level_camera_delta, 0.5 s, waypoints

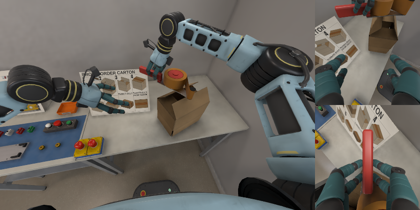R -17 305 459, -30 94 17, 50 1 86, 15, tips 19 -15 129, 19 16 131, -19 15 130, -19 -16 130. L -165 310 289, 54 71 46, 65 -1 -76, 98, tips 18 58 131, 19 -57 131, -19 -57 131, -19 58 131. Base. Head -6 50. Camera 1485, 0 77 64, 100 0 0

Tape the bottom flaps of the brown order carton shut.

R501500499500500498485t500528484i500456466m500457467r500543468 L500500500500500500499t500500501i500500500m500500500r500500500 B496492383
